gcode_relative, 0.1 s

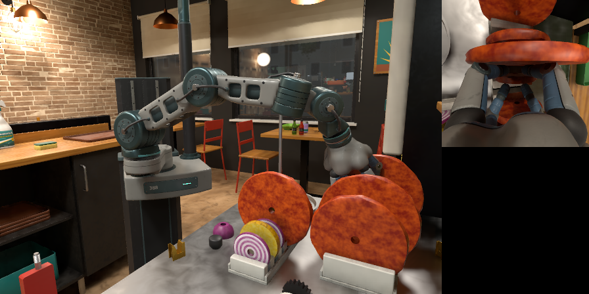R 570 460 123, 0 50 -87, 100 -4 -2, 40, tips 0 -30 157, 30 0 158, 0 30 158, -30 0 158. Base. Camera 1122 -96 382, -93 31 -19, 32 95 -3

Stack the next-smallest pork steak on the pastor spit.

G91 G1 X1.7 Y1.5 Z-5.5 A0.0 B0.0 C0.0 S40.5
